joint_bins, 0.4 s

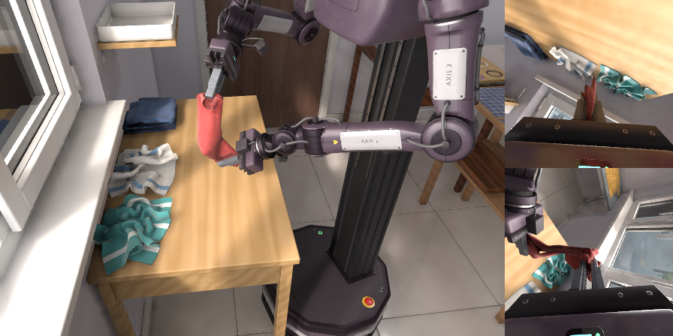R joints -12 20 -9 130 -54 -40 -53, 424 -35 1137, 55 61 -57, 38 42 82, 8. L joints -8 23 -52 96 11 -17 -140, 405 -37 928, 68 -51 -53, 34 85 -40, 5. Torso joints 943. Base. Camera 633 753 1577, -29 -72 -64, -93 37 0

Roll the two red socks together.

124 128 128 128 131 131 123 18 118 120 143 126 118 138 175 16 128 128 128 128
